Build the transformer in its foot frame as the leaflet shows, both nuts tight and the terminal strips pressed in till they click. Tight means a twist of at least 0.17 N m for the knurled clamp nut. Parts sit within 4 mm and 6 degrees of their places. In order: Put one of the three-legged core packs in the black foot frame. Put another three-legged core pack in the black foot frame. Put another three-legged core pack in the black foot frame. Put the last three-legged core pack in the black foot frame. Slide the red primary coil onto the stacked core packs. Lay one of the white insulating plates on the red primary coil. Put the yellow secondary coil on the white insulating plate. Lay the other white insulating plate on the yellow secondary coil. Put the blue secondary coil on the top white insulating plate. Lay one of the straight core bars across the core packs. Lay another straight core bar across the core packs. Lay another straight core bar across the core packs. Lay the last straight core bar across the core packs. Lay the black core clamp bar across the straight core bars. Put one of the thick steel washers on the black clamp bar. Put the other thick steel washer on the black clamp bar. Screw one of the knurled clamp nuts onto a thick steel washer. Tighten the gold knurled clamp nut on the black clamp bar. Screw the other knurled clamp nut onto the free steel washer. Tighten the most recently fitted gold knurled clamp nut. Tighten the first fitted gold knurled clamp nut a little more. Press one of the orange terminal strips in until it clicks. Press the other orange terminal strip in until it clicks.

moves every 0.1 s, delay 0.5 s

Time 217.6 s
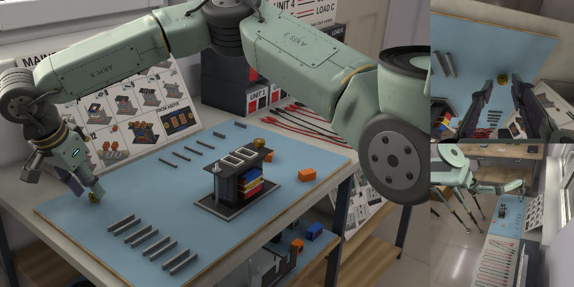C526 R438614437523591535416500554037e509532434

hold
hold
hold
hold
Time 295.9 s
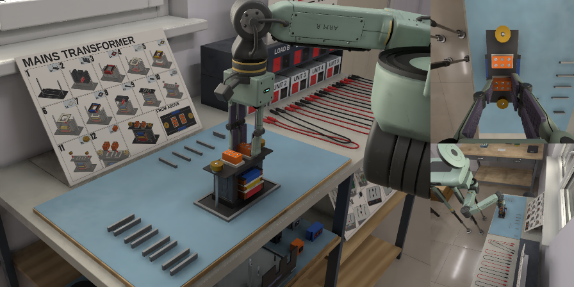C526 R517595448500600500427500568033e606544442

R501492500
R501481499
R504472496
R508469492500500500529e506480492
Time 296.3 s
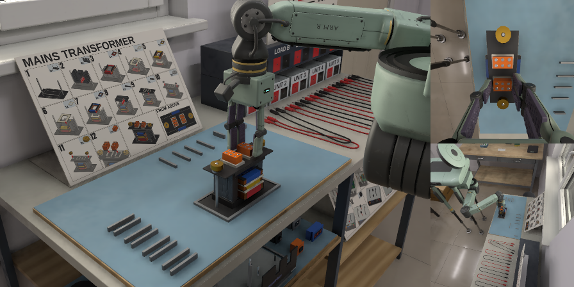C526 R517595447500600500427500568041e606544442

R513465488e510475487
R517458484e512474484
R516461485
R512470488
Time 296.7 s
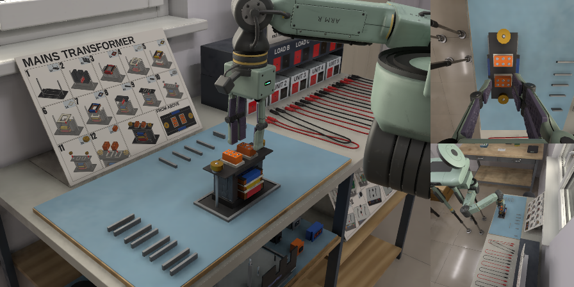C526 R517589447500600500426500568041e606542442

R507483493
R503493497499500499500
hold
hold
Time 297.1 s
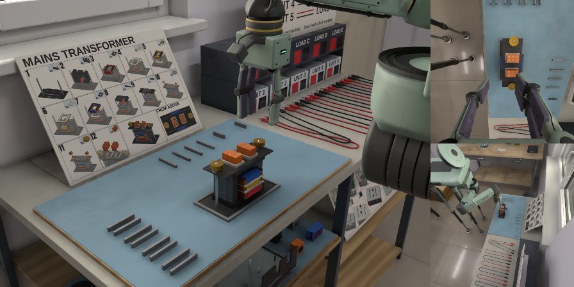C526 R523573442500600501427499568056e611533437

hold
hold
hold
hold
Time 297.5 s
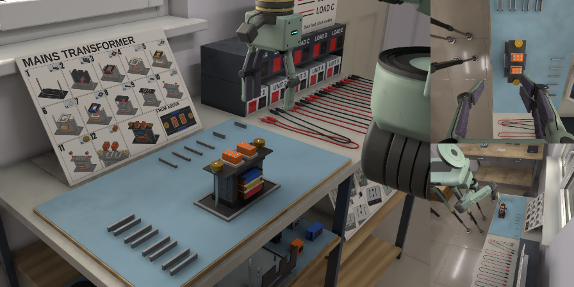C526 R526567439500600500426500568070e613529434

hold
hold
hold
hold
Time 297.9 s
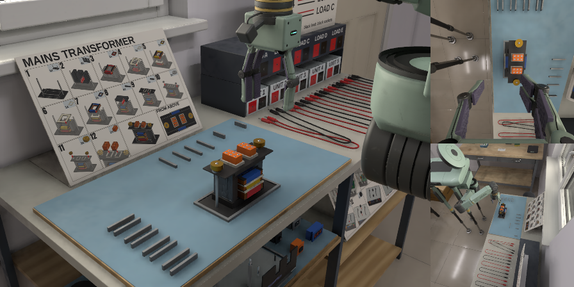C526 R526567439501600500426501568070e613529434

hold
hold
hold
hold
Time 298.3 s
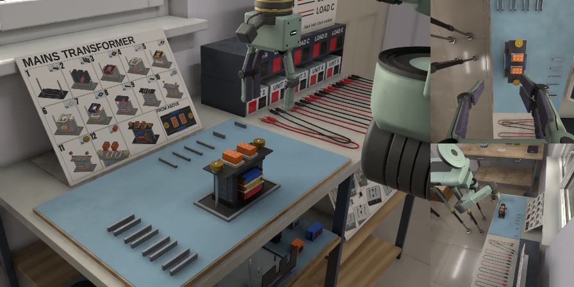C526 R526567439501600500426501568070e613529434

done
